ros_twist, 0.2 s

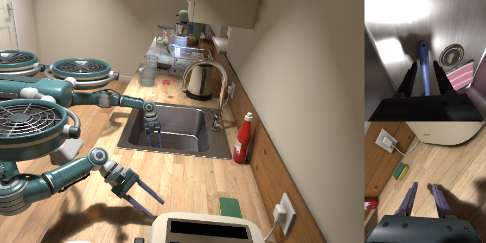R 514 -283 957, 81 -18 -56, -57 -49 -66, 40. L 467 366 767, 24 -13 -96, 97 2 24, 42. Camera 535 -920 1576, 4 89 -45, 99 1 11

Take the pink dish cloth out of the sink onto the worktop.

right_twist: {linear: {x: 0.000, y: 0.000, z: 0.000}, angular: {x: 0.00, y: 0.00, z: 0.00}}
right_gripper: {position: 0.040}
left_twist: {linear: {x: -0.001, y: 0.000, z: 0.101}, angular: {x: 0.00, y: 0.00, z: 0.00}}
left_gripper: {position: 0.042}
